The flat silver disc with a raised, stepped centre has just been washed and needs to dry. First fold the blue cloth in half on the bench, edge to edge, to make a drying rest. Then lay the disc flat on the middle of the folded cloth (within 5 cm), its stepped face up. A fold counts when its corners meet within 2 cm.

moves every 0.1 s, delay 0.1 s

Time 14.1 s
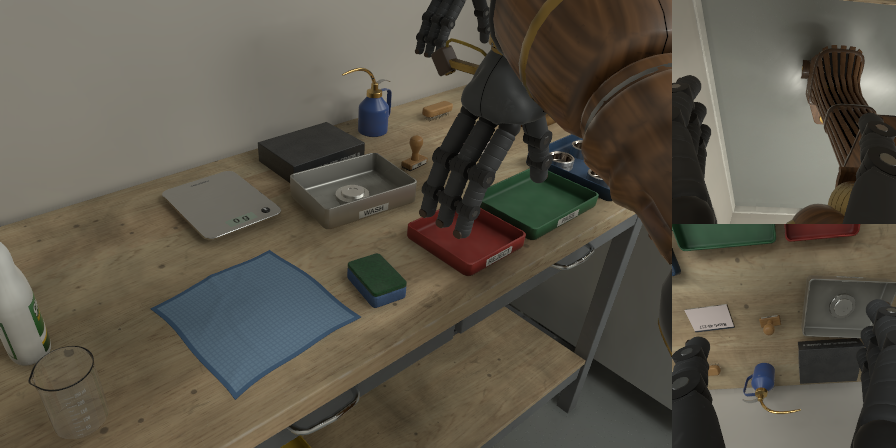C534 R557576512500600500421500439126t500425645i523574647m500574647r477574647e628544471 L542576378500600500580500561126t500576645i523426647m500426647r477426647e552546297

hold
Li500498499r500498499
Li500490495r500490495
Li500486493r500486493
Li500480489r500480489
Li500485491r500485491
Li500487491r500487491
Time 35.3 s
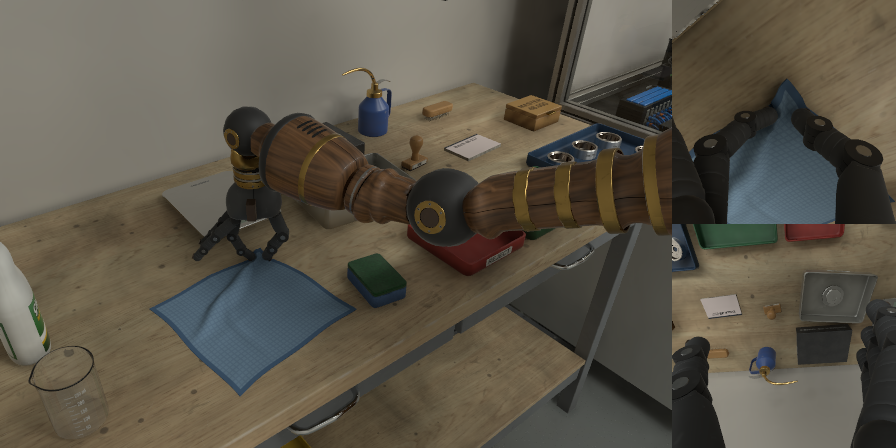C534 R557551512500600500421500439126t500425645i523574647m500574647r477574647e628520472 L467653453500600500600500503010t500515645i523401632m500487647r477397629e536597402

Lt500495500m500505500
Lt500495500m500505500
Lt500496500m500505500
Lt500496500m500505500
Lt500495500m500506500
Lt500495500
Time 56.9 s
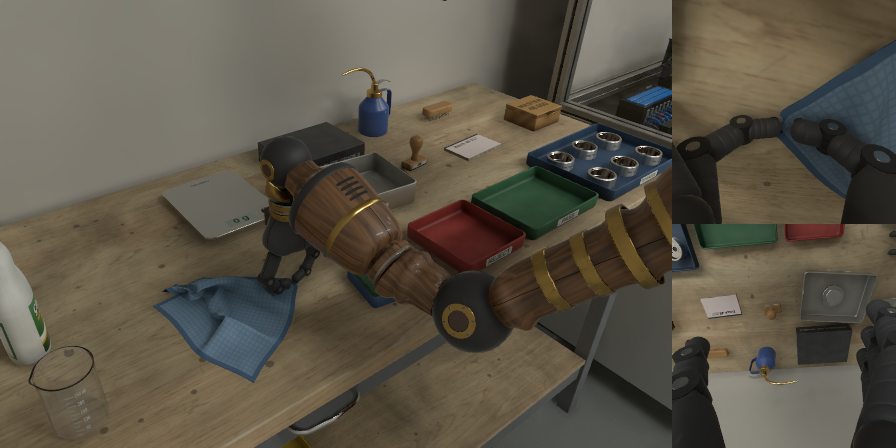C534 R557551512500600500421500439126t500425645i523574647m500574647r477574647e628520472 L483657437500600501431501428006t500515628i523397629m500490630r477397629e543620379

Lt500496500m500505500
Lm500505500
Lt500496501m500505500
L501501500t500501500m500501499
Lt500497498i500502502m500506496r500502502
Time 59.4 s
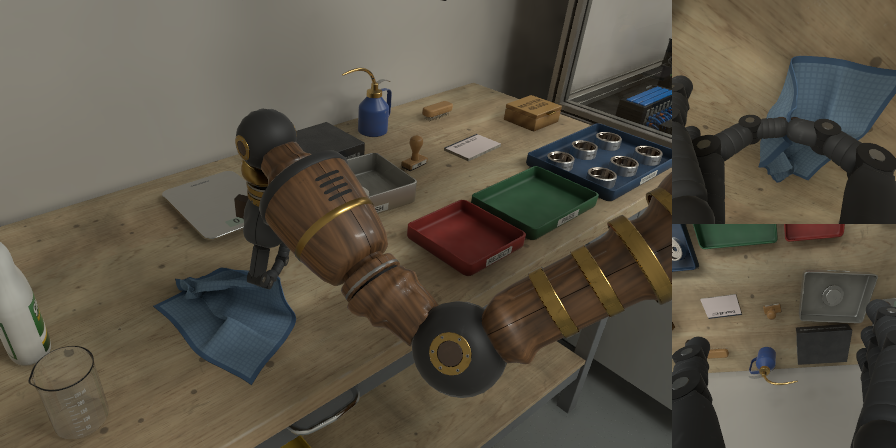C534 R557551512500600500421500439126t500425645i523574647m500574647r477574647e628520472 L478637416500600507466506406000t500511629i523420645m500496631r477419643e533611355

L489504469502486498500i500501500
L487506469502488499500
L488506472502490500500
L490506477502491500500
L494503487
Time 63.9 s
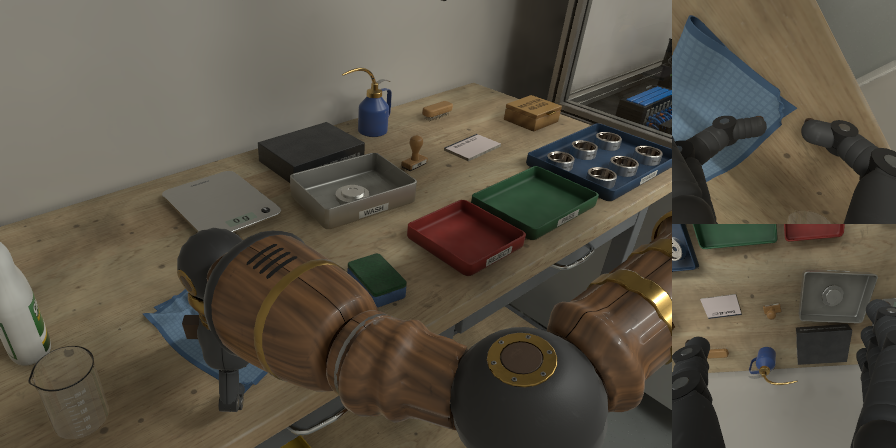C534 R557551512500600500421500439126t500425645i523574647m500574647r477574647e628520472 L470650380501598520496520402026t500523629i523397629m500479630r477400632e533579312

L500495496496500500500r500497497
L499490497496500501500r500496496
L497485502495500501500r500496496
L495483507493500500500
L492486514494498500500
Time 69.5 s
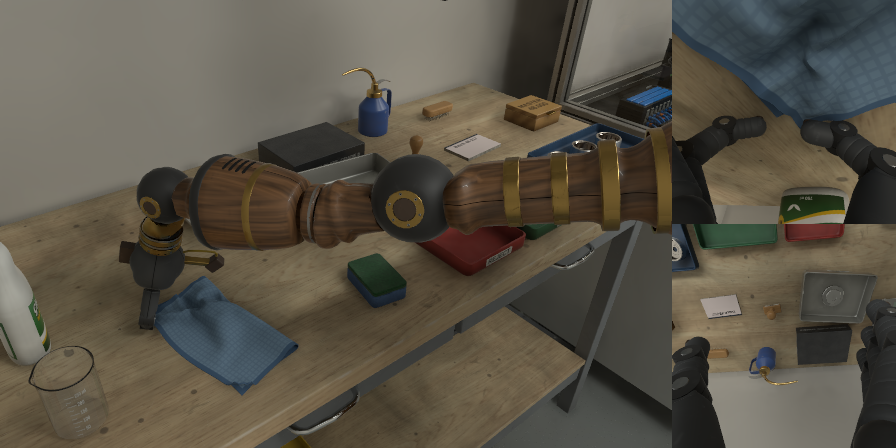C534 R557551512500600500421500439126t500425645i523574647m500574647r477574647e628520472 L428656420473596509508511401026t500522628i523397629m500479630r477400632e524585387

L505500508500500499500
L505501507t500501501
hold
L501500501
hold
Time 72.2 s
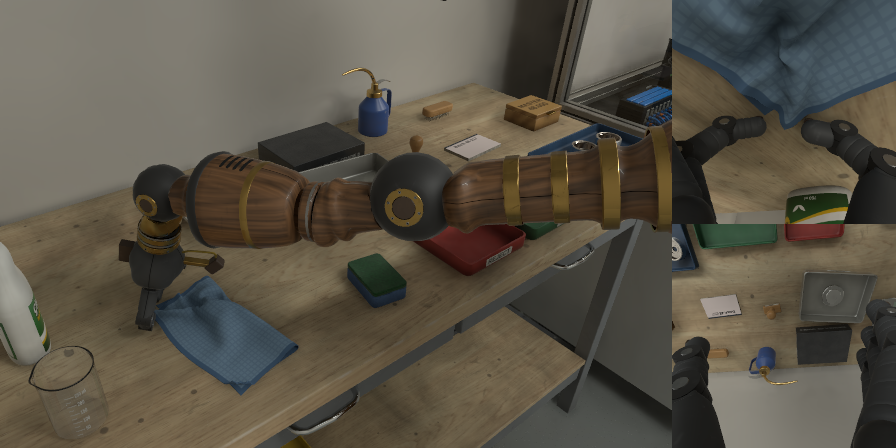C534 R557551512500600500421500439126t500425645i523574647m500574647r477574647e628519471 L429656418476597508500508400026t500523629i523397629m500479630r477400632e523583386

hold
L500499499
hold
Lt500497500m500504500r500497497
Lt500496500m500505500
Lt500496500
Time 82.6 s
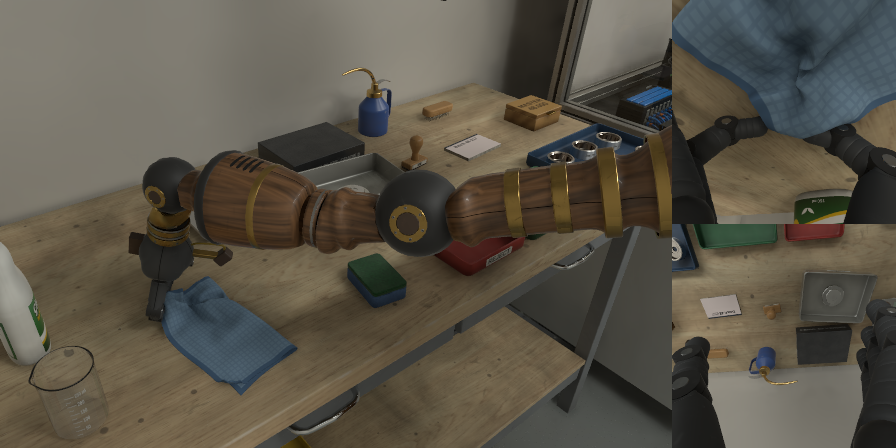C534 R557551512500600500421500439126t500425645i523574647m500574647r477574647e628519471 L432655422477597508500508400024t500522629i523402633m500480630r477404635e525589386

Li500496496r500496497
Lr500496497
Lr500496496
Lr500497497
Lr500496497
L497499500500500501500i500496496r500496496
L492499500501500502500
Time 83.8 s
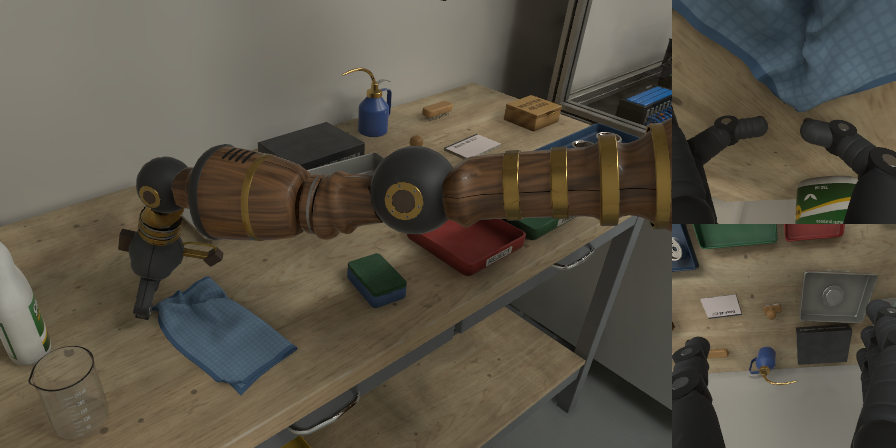C534 R557551512500600500421500439126t500425645i523574647m500574647r477574647e628519471 L427653422472595509499510400024t500522629i523402634m500480630r477397629e523582388

L499482499500500498500i500496496
L501485500499500498500
Li500496497
Li500498498
L500500499i500496496
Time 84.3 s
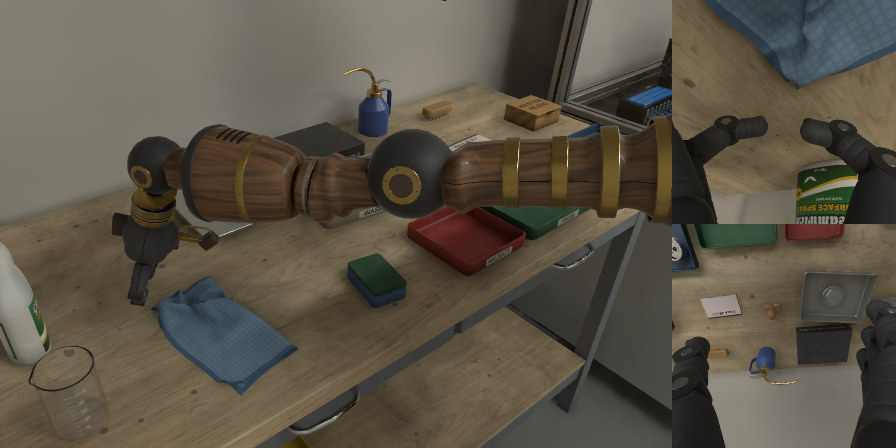C534 R557551512500600500421500439126t500425645i523574647m500574647r477574647e628519471 L427647422474596509500509400024t500522629i523400631m500480630r477397629e522577388

Li500498498
hold
L501499499500499500500
L506498493501495498500
L512498486501491496500
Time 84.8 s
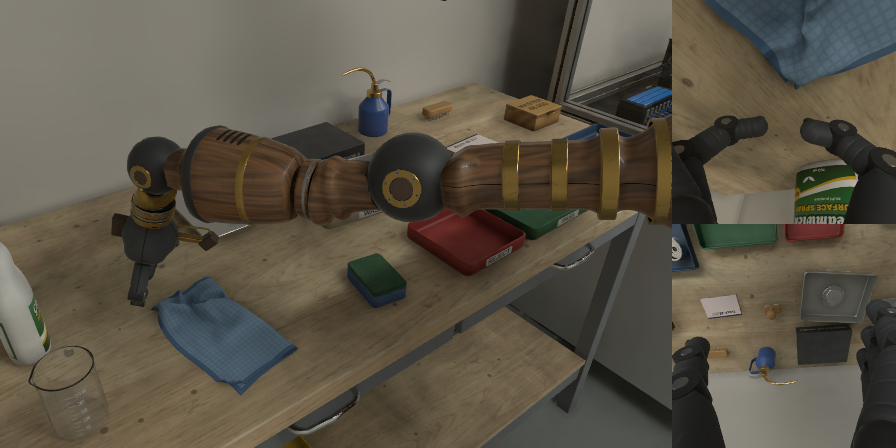C534 R557551512500600500421500439126t500425645i523574647m500574647r477574647e628519471 L427646422474596508501509400024t500522629i523397629m500480630r477397629e522578388

L516498480501487494500
L520496477501484492500
L522495475501483491500
L522496475502483491500
L521497474502483492500
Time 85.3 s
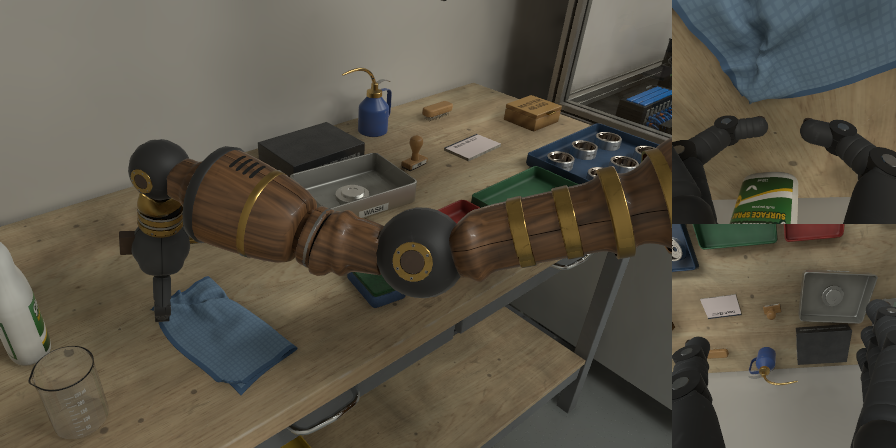C534 R557551512500600500421500439126t500425645i523574647m500574647r477574647e628519471 L437645410485599505530509405024t500522629i523397629m500480630r477397629e525594375

L521497474501483491500
L521499474501483492500
L521501474502483495500
L522504474502483497500
L523506473502482499500
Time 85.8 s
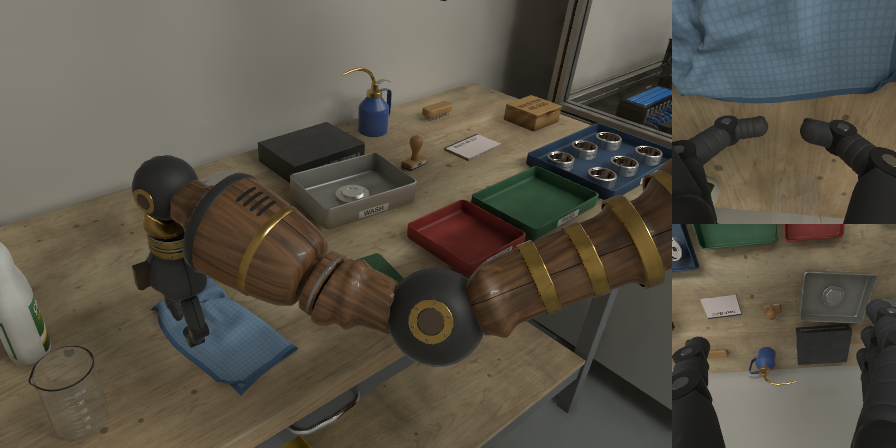C534 R557551512500600500421500439126t500425645i523574647m500574647r477574647e628519471 L449644396495600504559507420024t500522629i523397629m500480630r477397629e527601357

L522507475502484500500
L519506479501486500500
L513504487501491499500
L505502495501496499500
hold
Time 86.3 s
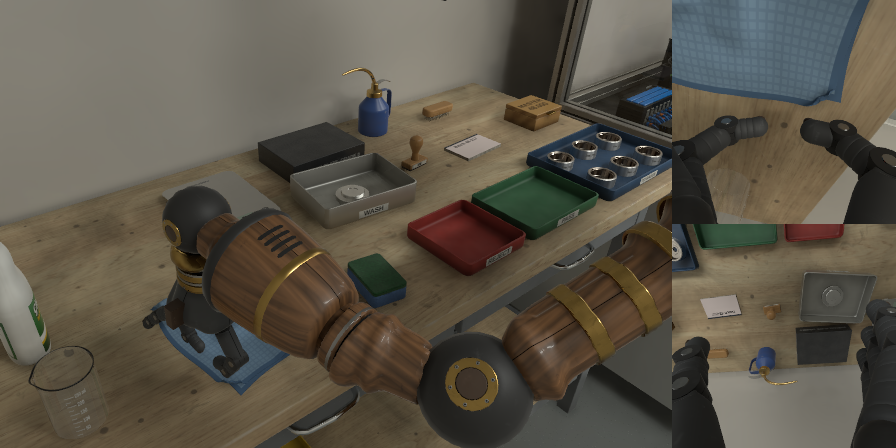C534 R557551512500600500421500439126t500425645i523574647m500574647r477574647e628519471 L459647385493600505577508436024t500522629i523397629m500480630r477397629e531600333

hold
R501499500
R500499499
L498501500
L492505507500498500500
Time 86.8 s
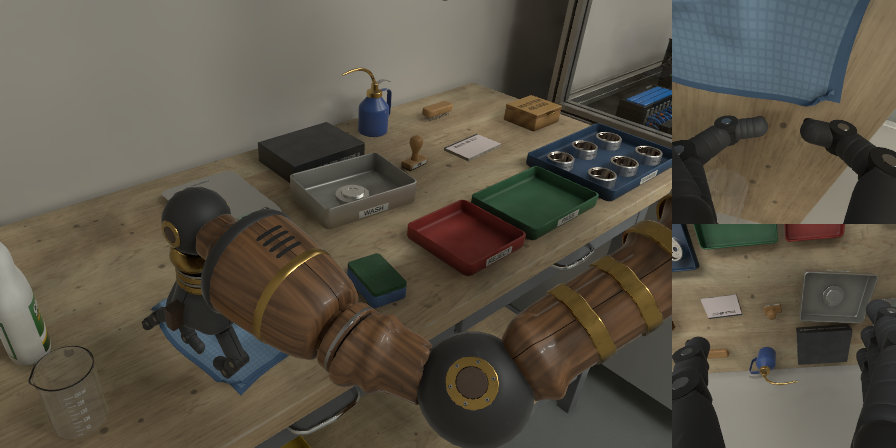C534 R557551512500600500421500439126t500425645i523574647m500574647r477574647e628519472 L458648385494600505577508437024t500522629i523397629m500480630r477397629e531600332

L487509513500495500500
L485511516500494500500
L486511515500495500500
L492510510
L497510504499499501500
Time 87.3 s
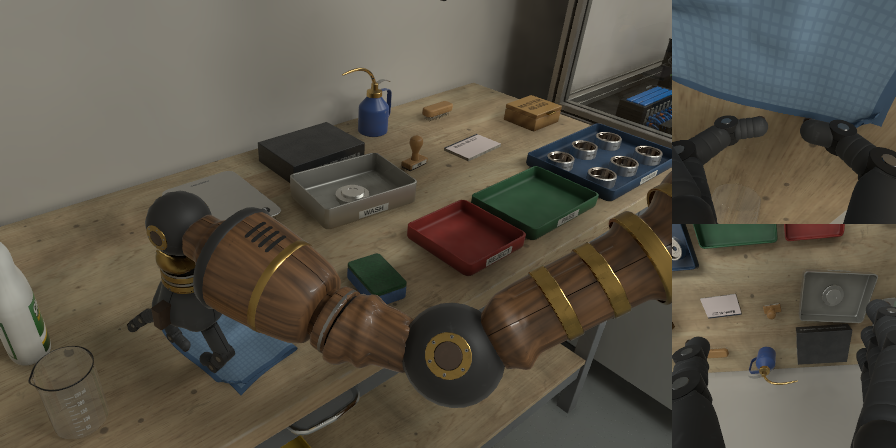C534 R557551512500600500421500439126t500425645i523574647m500574647r477574647e628519472 L452653392495600505582507443024t500522629i523397629m500480630r477397629e530604347

L500509500
L501507498
L503504497
L505501496
L505501495
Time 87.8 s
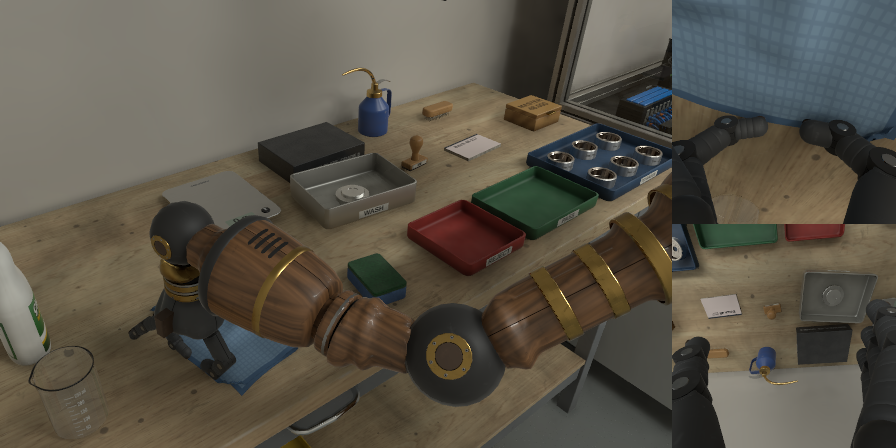C534 R557551512500600500421500439126t500425645i523574647m500574647r477574647e628518471 L452657392494600504582508444024t500521628i523397629m500480630r477397629e530606348

L505501495
hold
hold
hold
L500491500500500499500t500507501m500495500
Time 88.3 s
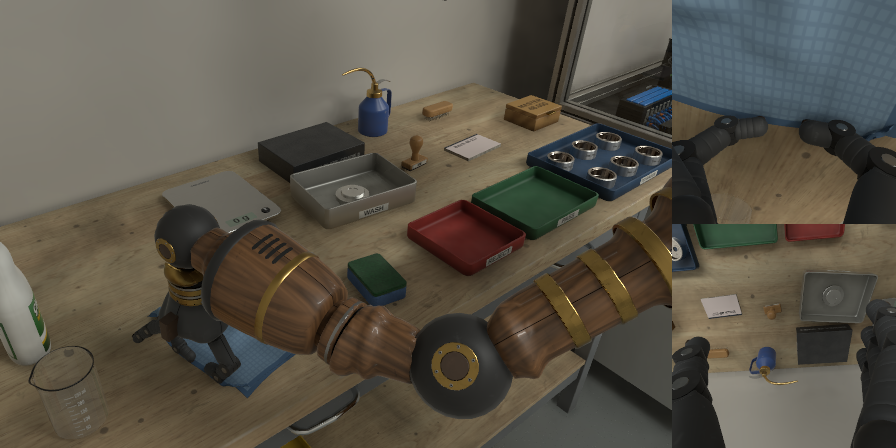C534 R557551512500600500421500439126t500425645i523574647m500574647r477574647e628518471 L454657390493600504582508444023t500521628i523397629m500480630r477397629e531606345

L502483499499499498500t500508501
L508483495499497498500t500506501m500496500
L515489490499496498500t500502500
L521494485499496498500
L525496480499496498500t500499500
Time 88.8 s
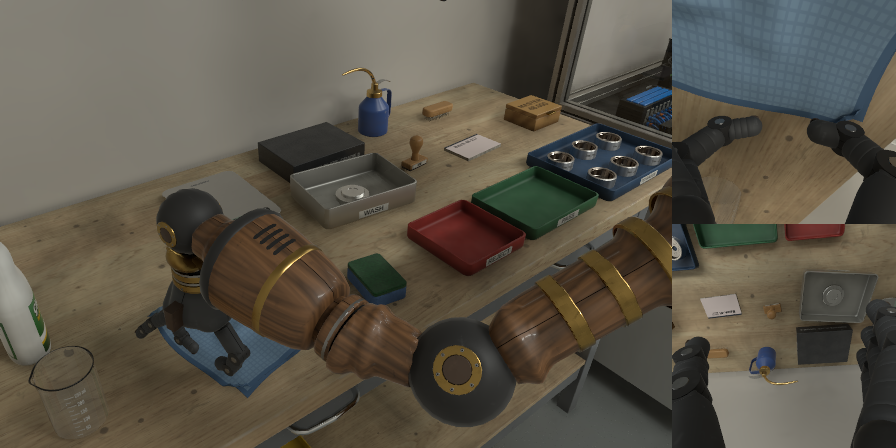C534 R557551512500600500421500439126t500425645i523574647m500574647r477574647e628519471 L458651388496600502585504447034t500527629i523397629m500475630r477397629e531604341

L524498482499496498500
R500499500 L520499488500496498500
R499501503 L511500496
R500501503
hold
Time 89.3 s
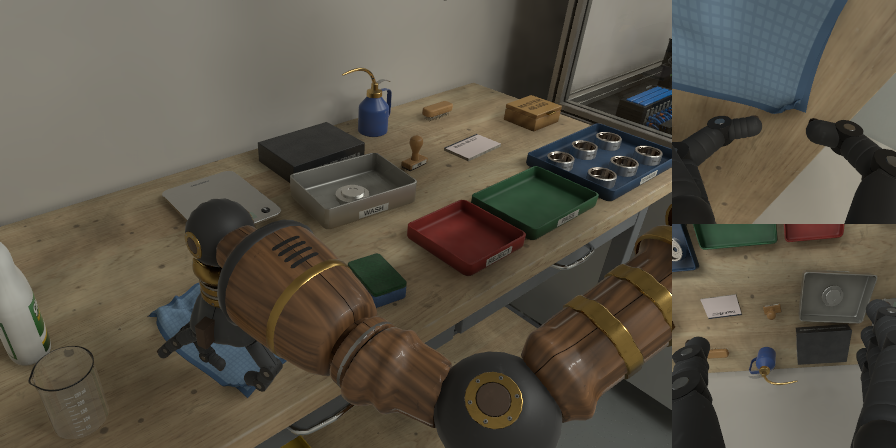C534 R557551512500600500420500439126t500425645i523574647m500574647r477574647e627520472 L468650381498600501588502452033t500527629i523397629m500475630r477397629e533597324

hold
R500499497
hold
L500503499499501500500
L499509499
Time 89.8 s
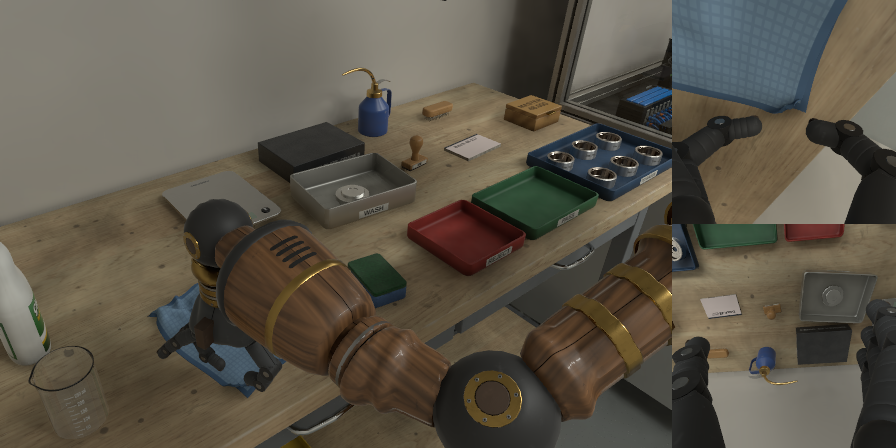C534 R557551512500600500421500439126t500425645i523574647m500574647r477574647e628519471 L468650380499600501588502452033t500526629i523397629m500475630r477397629e533596324

L499512499500501500500
L500511500
L500509499500501500500
R501499500 L500508499
L500507500500500500500
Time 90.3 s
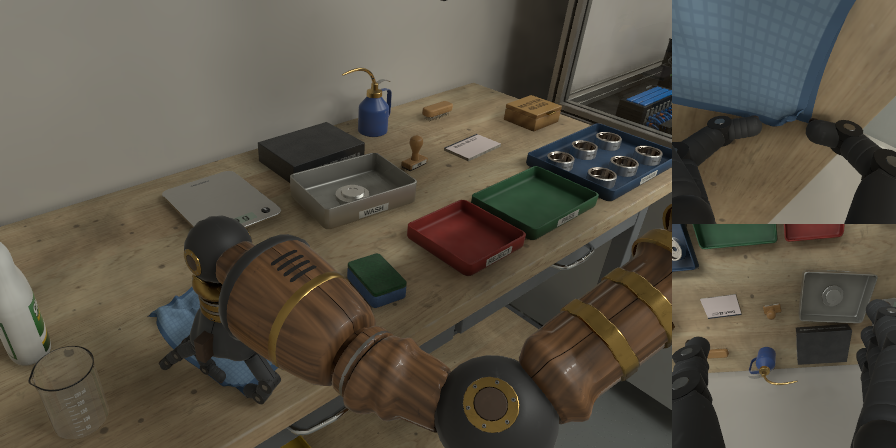C534 R557551512500600500421500439126t500425645i523574647m500574647r477574647e628519471 L467656380499600500587501451033t500526629i523397629m500475630r477397629e534600325

hold
hold
hold
L502501500t500497501m500504501
L503501499t500496500
L503501498m500505500
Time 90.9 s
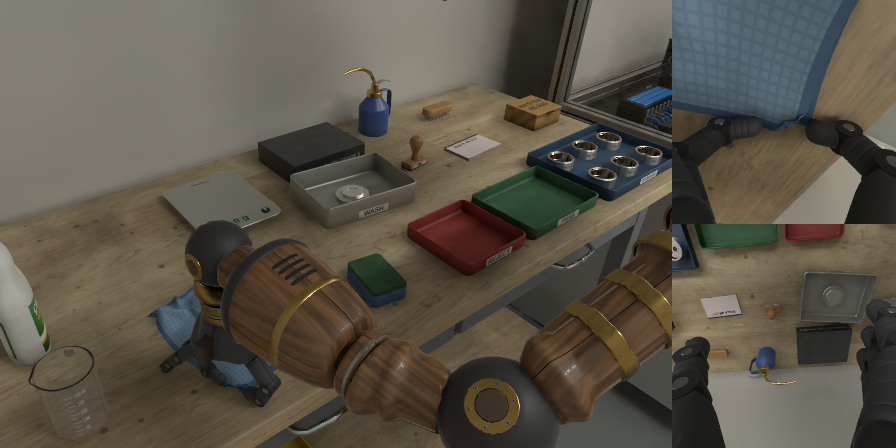C534 R557551512500600500421500439126t500425645i523574647m500574647r477574647e628519472 L468657380499600500587501451032t500526629i523397629m500476630r477397629e534601326

L503501498t500497500
L502501499t500501500i500501501r500501501
Lt500498499i500504504m500506498r500503503
Lt500496498i500506505m500510496r500505505
Lt500495498i500506505m500510496r500506505
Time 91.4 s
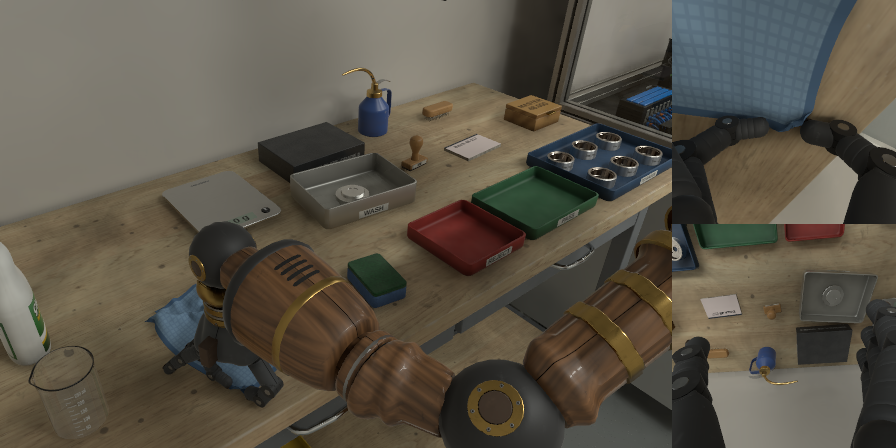C534 R557551512500600500421500439126t500425645i523574647m500574647r477574647e628519472 L469657380499600500587501451023t500522628i523397629m500481630r477398629e535600324

Lt500495499i500506505m500507498r500506505
Lt500497500i500506505m500502501r500506505
Li500506505m500499502r500506505
L501499499t500499501
L501491499t500502501i500503502m500496502r500503502
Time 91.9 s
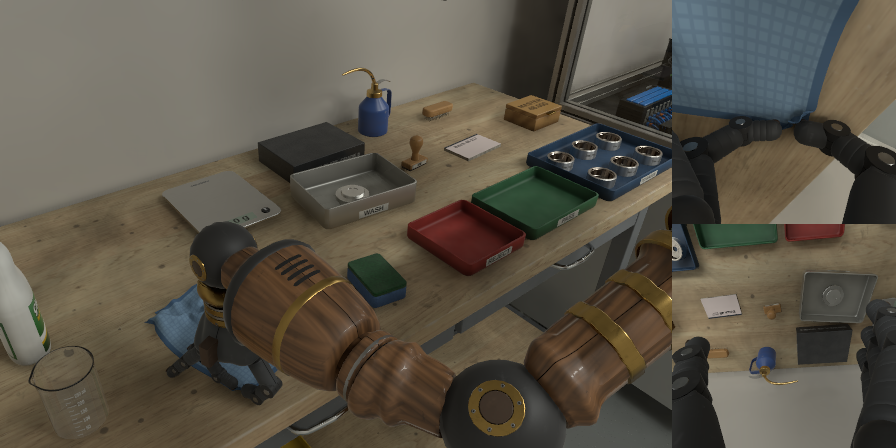C534 R557551512500600500421500439126t500425645i523574647m500574647r477574647e628519472 L468657380498600501587502451009t500517627i523401633m500490627r477403634e535599324

L500482500t500505501i500498498m500491502
L499476502t500508501i500493494m500488502r500492493
L498476504500502499500t500507501
L493482511500510500500m500494501r500489491
L489489517500518500500
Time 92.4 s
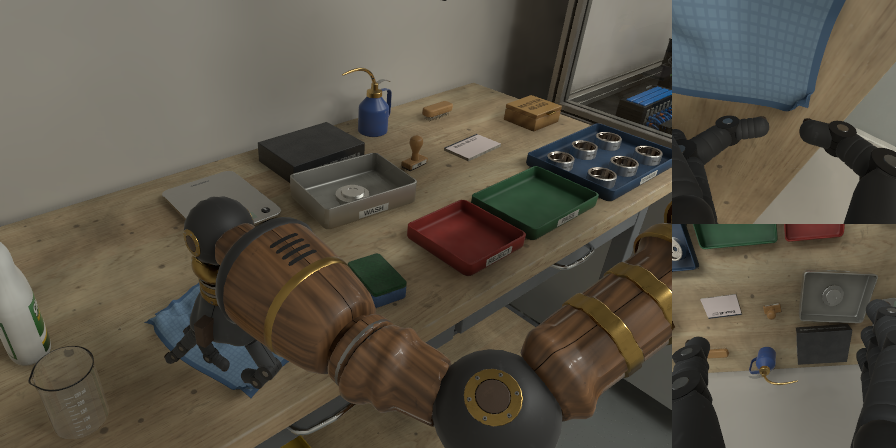C534 R557551512500600500421500439126t500425645i523574647m500574647r477574647e628519472 L468648380499600501586501450025t500522628i523399630m500479630r477405636e533595323

L486494521500522500500
L484495523500523501500
L484495524501523501500
L485495524501523501500r500498498
L485495524500523501500
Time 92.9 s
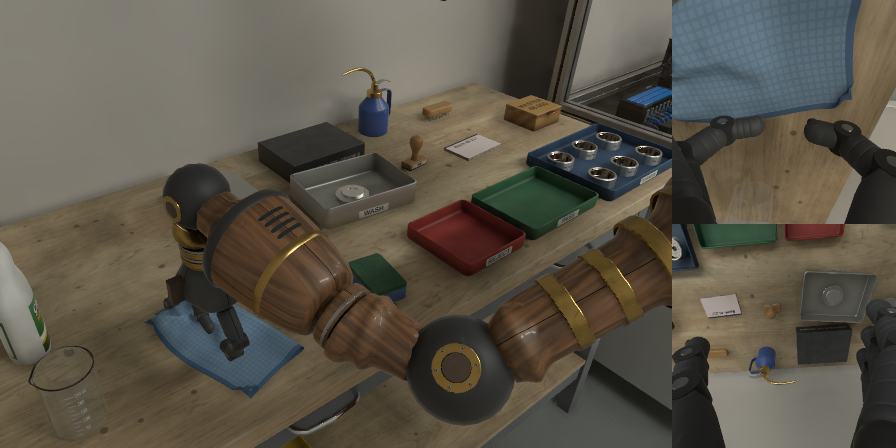C534 R557551512500600500421500439126t500425645i523574647m500574647r477574647e628519472 L460644392500600502560502420030t500525629i523398629m500477631r477399631e530603343

L484496524500523501500
L484497524500523501500
L484498523501523502500
L485499521501523501500
L486501519500523501500r500497497
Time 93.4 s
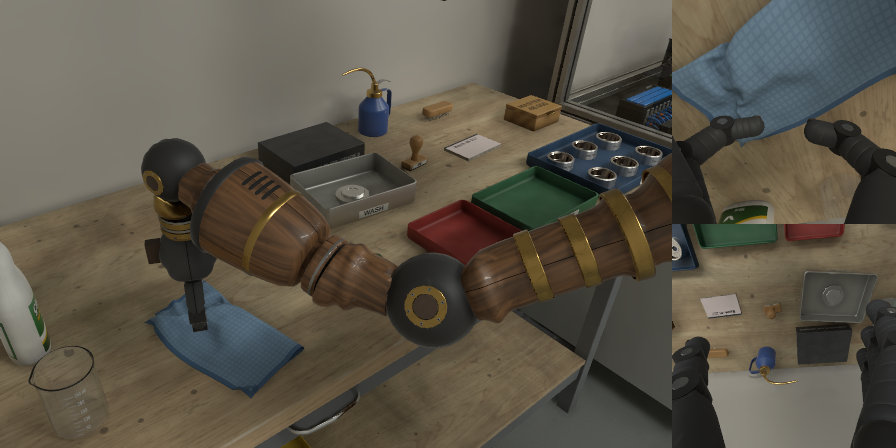C534 R557551512500600500421500439126t500425645i523574647m500574647r477574647e628519472 L451642405500600504519504402030t500525629i523398629m500477631r477399631e526600365

L486503519500523501500
L485504519500522501500
L487503517500519502500
L490502514501516502500
L491502512501514502500
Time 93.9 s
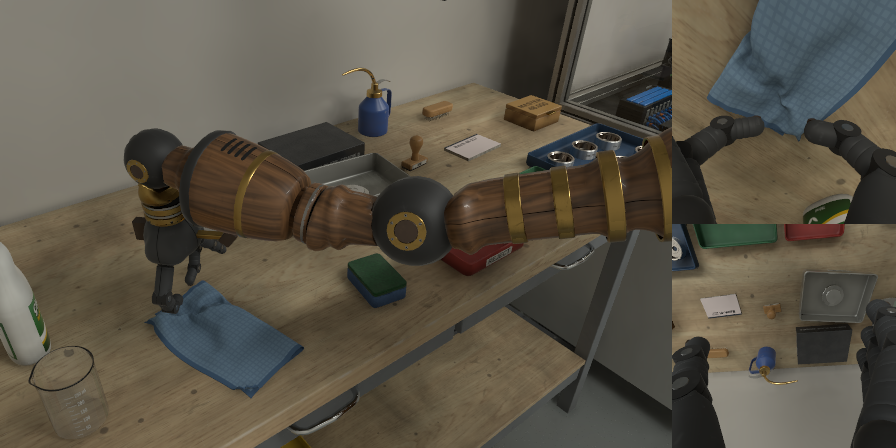C534 R557551512500600500421500439126t500425645i523574647m500574647r477574647e628519472 L444644416501600504478504403030t500525629i523398629m500477631r477399631e523587382

L490501513501516505500
L490502515502518508500
L492502510501512507500
hold
hold
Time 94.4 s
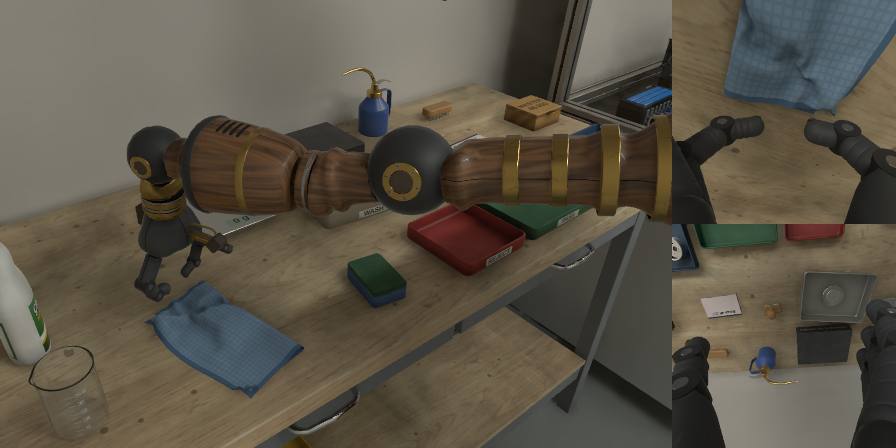C534 R557551512500600500421500439126t500425645i523574647m500574647r477574647e628519472 L439645423494600507451503413030t500525629i523398629m500477631r477399631e522577389

hold
L492503493503495502500
L483506486506489505500
L479508482508486506500
L478510481508486506500
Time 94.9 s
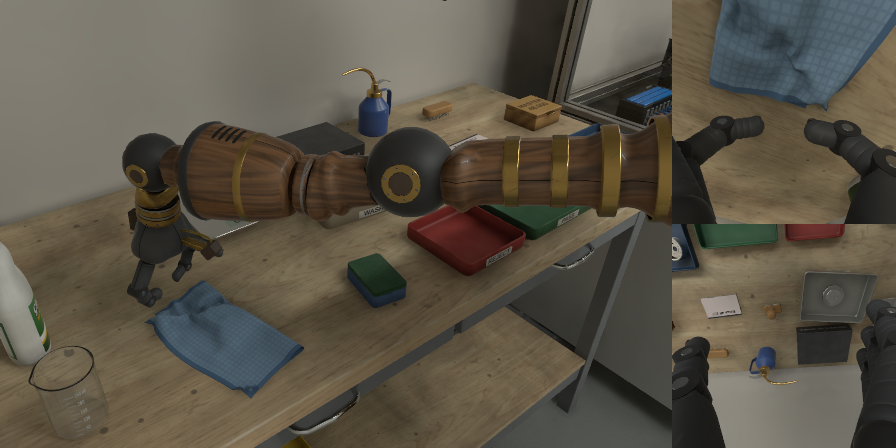C534 R557551512500600500421500439126t500425645i523574647m500574647r477574647e628519472 L435647420489599510458505410030t500525629i523398629m500477631r477399631e522578387

L483510485506489506500
L490510492504493505500
L496513497502497503500
L499513501501499502500
L503509505
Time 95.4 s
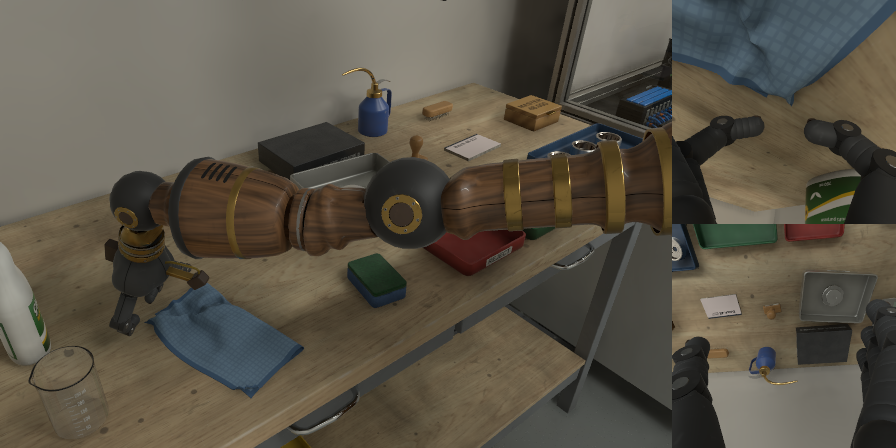C534 R557551512500600500421500439126t500425645i523574647m500574647r477574647e628519472 L427652414478596517473511404030t500525629i523398629m500477631r477399631e521582381

L505504507500500499500
L506500509
L507498510500500499500
L508500510
L507499510
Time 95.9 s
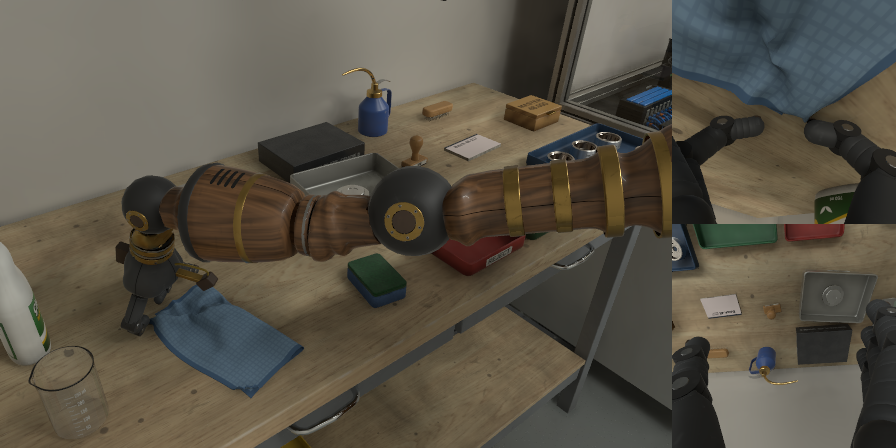C534 R557551512500600500421500439126t500425645i523574647m500574647r477574647e628519472 L429656417479596517473511404030t500525629i523398629m500477631r477399631e523586382

L507500509
L506499509
L504499505
L502499502
hold
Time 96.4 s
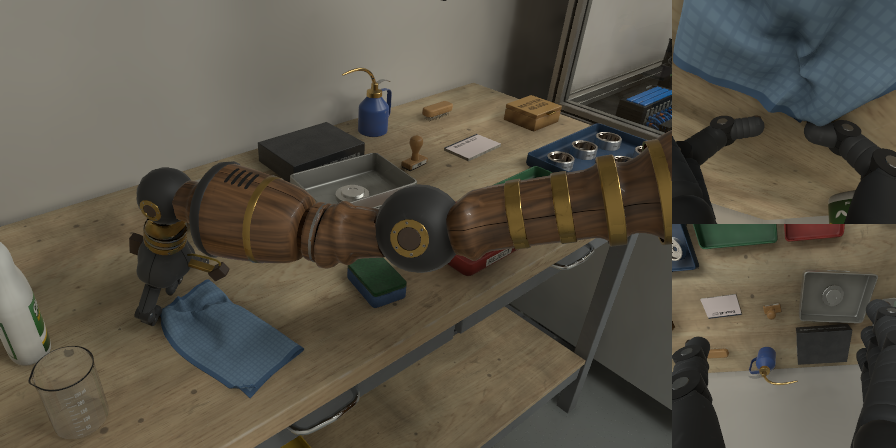C534 R557551512500600500421500439126t500425645i523574647m500574647r477574647e628519472 L433656423479596517474511404030t500525629i523398629m500477631r477399631e525591382

hold
L495498502
L492495504
L494488506
L497484504
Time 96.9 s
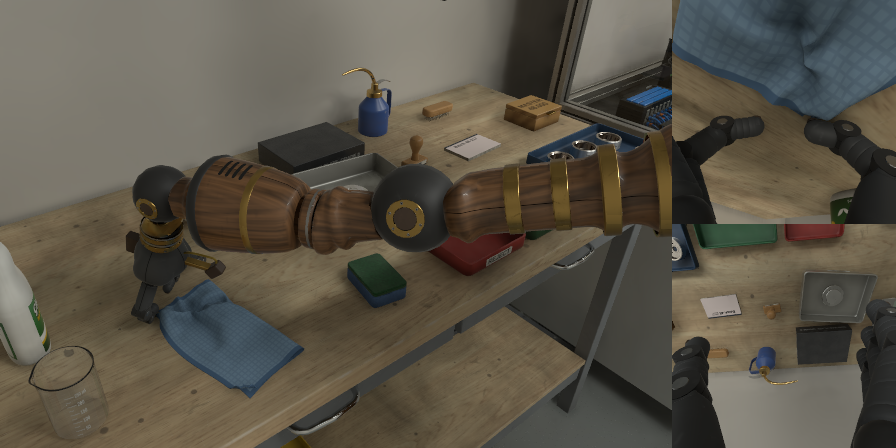C534 R557551512500600500421500439126t500425645i523574647m500574647r477574647e628519472 L431655423479596517474512404030t500525629i523398629m500477631r477399631e523584386

L499480501
L500479500
L501487500
L501495500
hold
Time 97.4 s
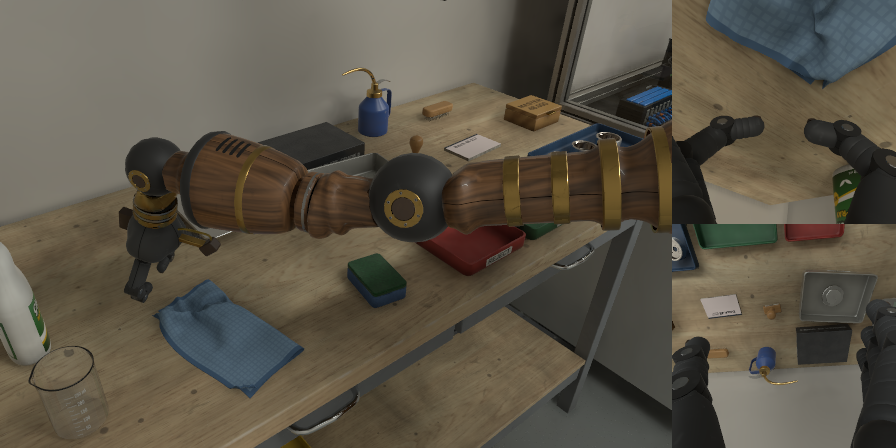C534 R557551512500600500421500439126t500425645i523574647m500574647r477574647e628519472 L430646425479596517473511404030t500525629i523398629m500477631r477399631e523583385

hold
hold
Lt500506507i500504503m500494506r500501501
Lt500519515i500513510m500478515r500510508
Lt500537517i500522514m500461516r500516511
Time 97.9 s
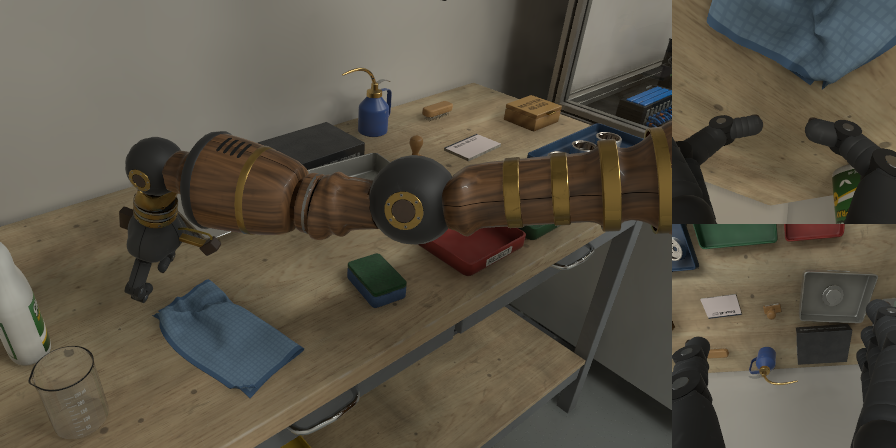C534 R557551512500600500421500439126t500425645i523574647m500574647r477574647e628519472 L430646425479596517474511404036t500528632i523400631m500474634r477400632e523584385

Lt500541510i500524513m500457509r500520512
Lt500530504i500517509r500515508
Lt500520498i500509504r500512505
Lm500496499
hold
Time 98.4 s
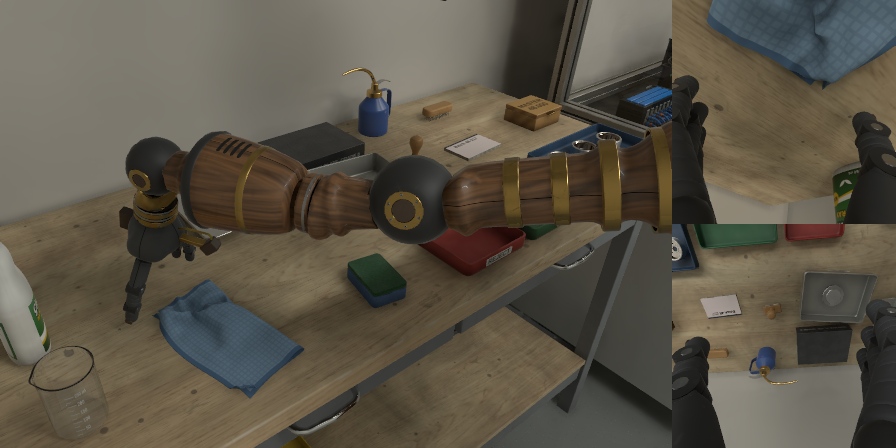C534 R557551512500600500421500439126t500425645i523574647m500574647r477574647e628519472 L430646425479596517473511404126t500572646i523425646m500427647r477423646e523584385

L501499501499502499500t500497500i500505501m500504500r500506501
L506496506498507499500t500488500i500513500m500512500r500513500
L512492513496513500500m500512500r500512500
L515492515495516500500t500490499i500510499m500511499r500511499
L516490516495517499500t500493500i500511500m500511500r500511500
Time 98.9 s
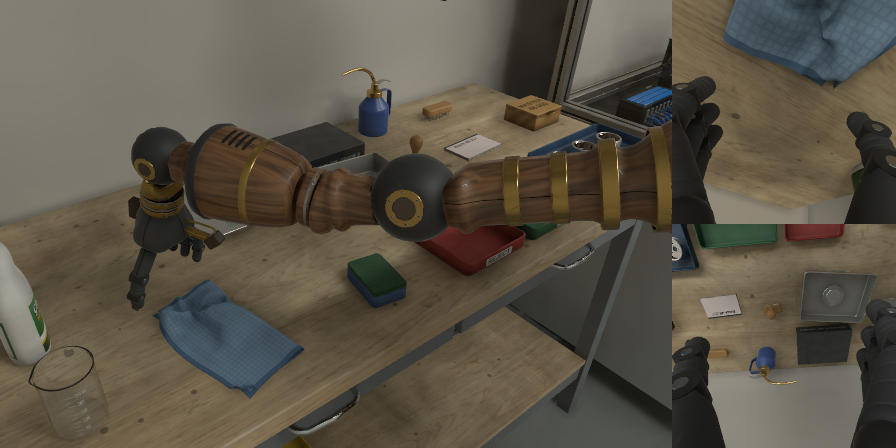C534 R557551512500600500421500439126t500425645i523574647m500574647r477574647e628519472 L434644429482597516460507409108t500564646i523438647m500438647r477438647e523584387

L516490517495517499500t500495500i500510500m500510500r500510500
L516490517495517500500t500495500i500505500m500505500r500505500
L516491516494517500500t500494499i500504500m500503500r500504500
L516492517494517499500t500501500i500501500r500501500
L515491517495517499500t500496500i500506500m500506500r500506500
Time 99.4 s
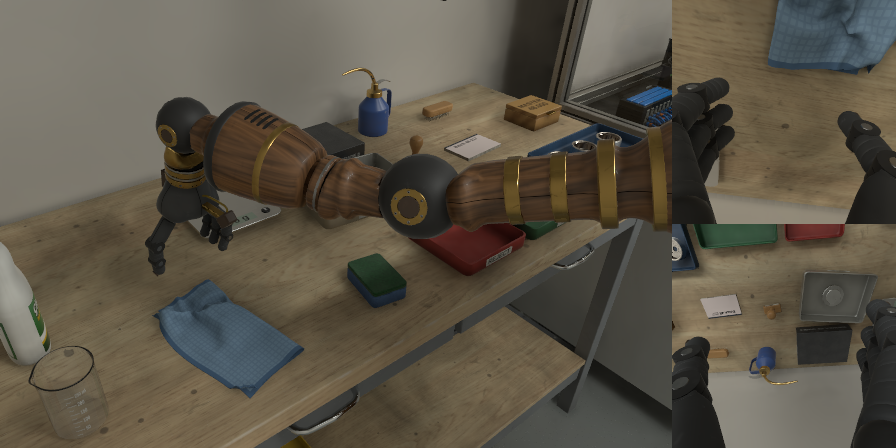C534 R557551512500600500421500439126t500425645i523574647m500574647r477574647e628519472 L442639438487599511433499426090t500556645i523448647m500448647r477448647e526586392

L516492517495517499500i500501500m500501500r500501500
L516493516495517499500t500493500i500503500m500503500r500503500
L518494518495515499500t500497499i500498500m500498500r500498500
L522494522497509499500
L528494528499503499500
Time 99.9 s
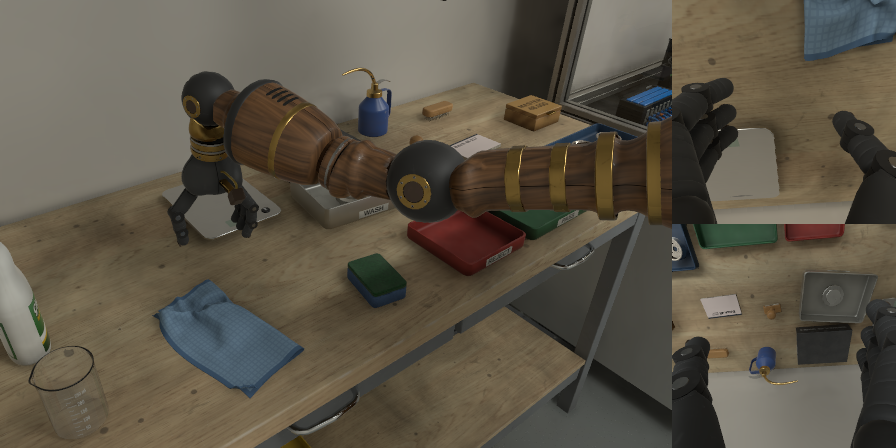C534 R557551512500600500421500439126t500425645i523574647m500574647r477574647e628519472 L451636446491599505415495448083t500552645i523451647m500451647r477451647e529585399

L533496533499500499500
L536497536499500498500
L536498537499500498500
L536498537499500498500
L537498537499500498500
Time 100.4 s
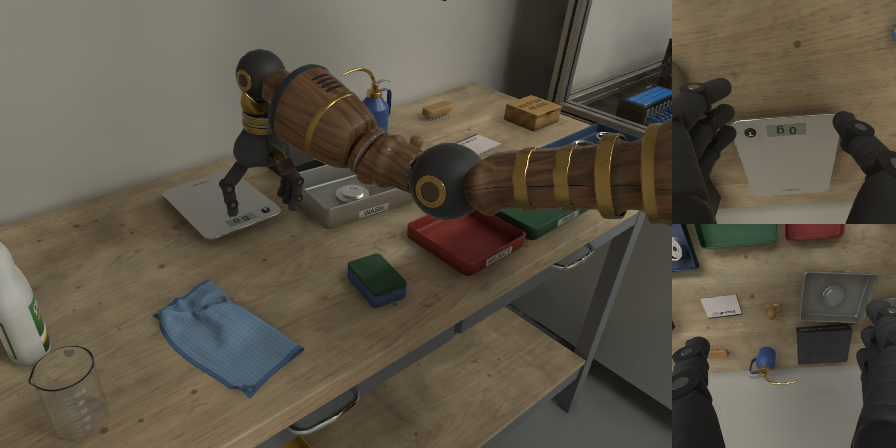C534 R557551512500600500421500439126t500425645i523574647m500574647r477574647e628519472 L471634467494600503413496451084t500552645i523449647m500450647r477449647e537591409

L537498537
L537498537500500498500
L537498537499500498500
L536498537499500498500
L537498537499500498500
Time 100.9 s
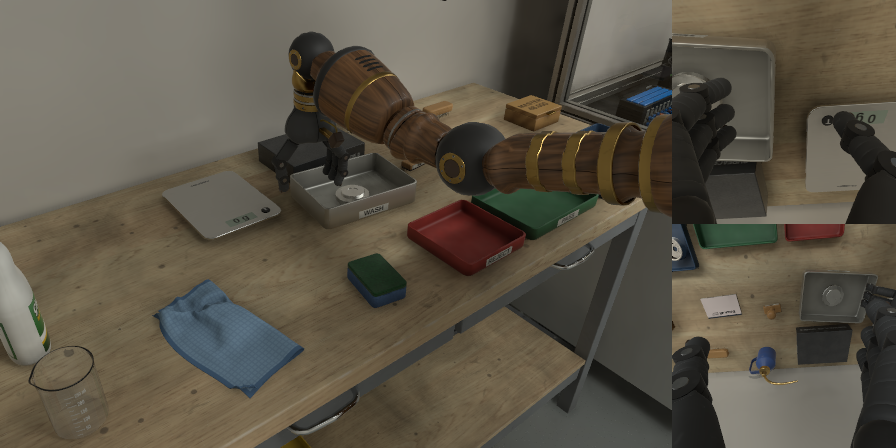C534 R557551512500600500421500439126t500425645i523574647m500574647r477574647e628519472 L491633487497600501413498451085t500552645i523449647m500450647r477449647e548589421

L536498537
L535498535500500498500
L529498528
L520498521500500499500
L510499511
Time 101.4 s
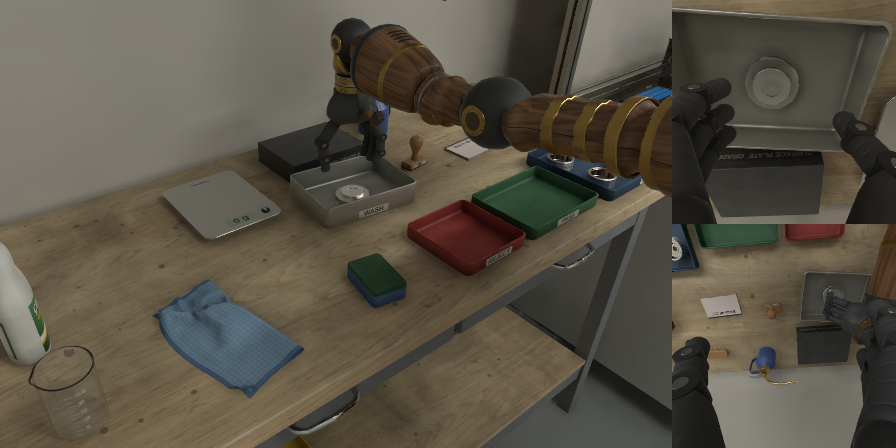C534 R557551512500600500421500439126t500425645i523574647m500574647r477574647e628519472 L509632505500600500413500451085t500552645i523449647m500450647r477449647e556578433

L503498503
hold
hold
L500500500
R501505500e501503499 L500505500e500504500
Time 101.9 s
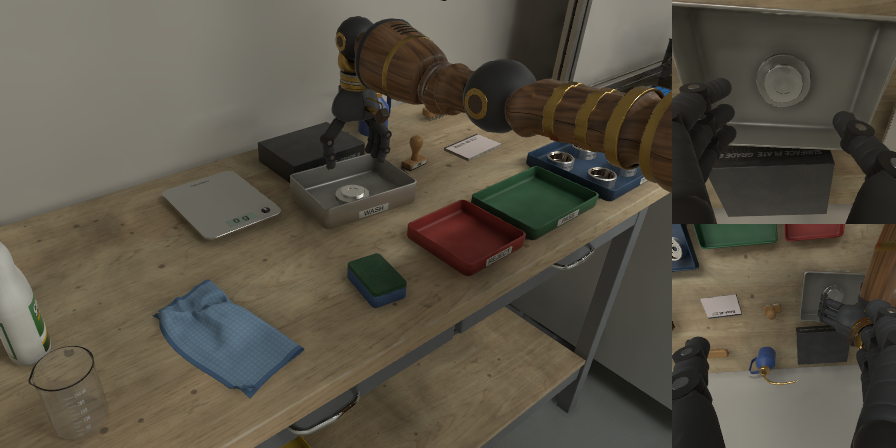C534 R557551512500600500421500439126t500425645i523574647m500574647r477574647e628519472 L511632507500600500413500451085t500552645i523449647m500450647r477449647e557572435

R501513499e501511499 L500512500e500513500
R500520499e501517499 L500520499e500520500
R500523500e501518499 L499523500e500519500
R500523500e500519499 L499523500e500519500
R501518499e500521500 L500518500e500521500
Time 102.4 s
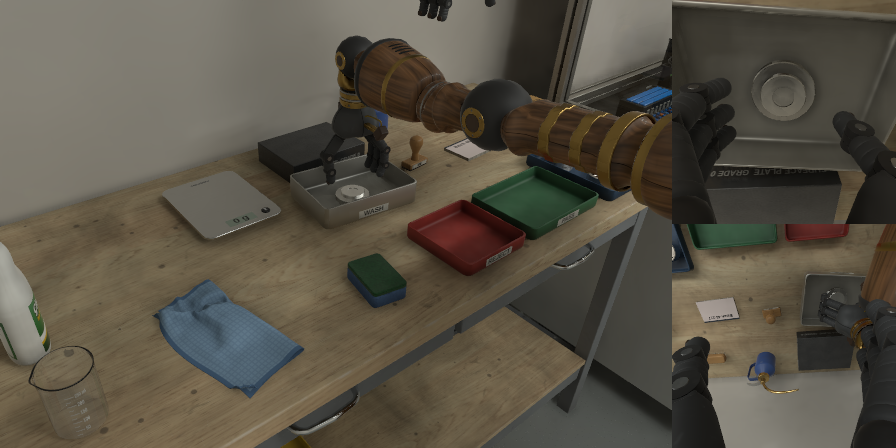C534 R557559512500600500421500439126t500425645i523574647m500574647r477574647e628525471 L511640507500600500413500451085t500552645i523449647m500450647r477449647e557579435

R501510499e499519501 L501511500e500517500
hold
hold
L501499499
hold
